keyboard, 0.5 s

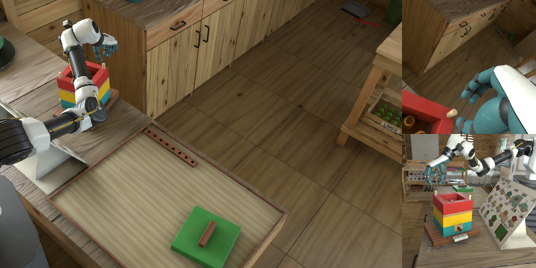R -294 1029 1378, -3 100 7, 44 -5 90, 28, tips 15 25 124, 24 68 125, 7 68 125, -10 40 66, -21 39 60. Base. Camera 1288, 7 72 69, 100 -10 0

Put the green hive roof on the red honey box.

> a1 f1 B 0 0 -0.1
